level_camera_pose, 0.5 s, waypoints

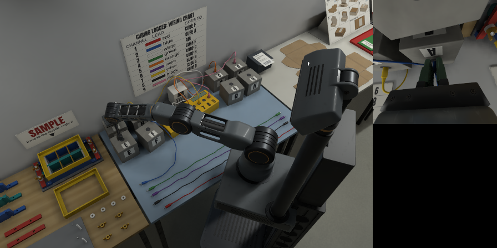R -410 1116 910, -27 86 42, -84 0 -54, 10. Base. Camera 1242, -3 78 62, 100 4 0
R397779478473586542416500446010 B500500500

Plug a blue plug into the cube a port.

R397782478473587542416500446000 B500500499
